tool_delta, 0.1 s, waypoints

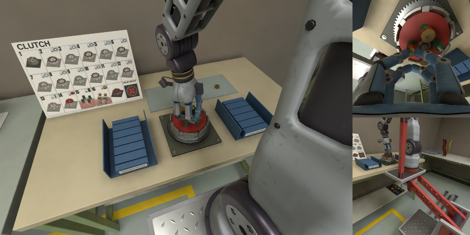R 49 393 343, 19 98 -11, 48 0 88, 8, tips 18 -10 143, 18 13 145, -18 5 142, -18 -4 142. Base. Head -19 49. Camera 1374, 0 76 65, 100 0 0

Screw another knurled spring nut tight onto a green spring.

R503491503514499562492t500529482i500457468m500466474r500534473 B500500500 E498500
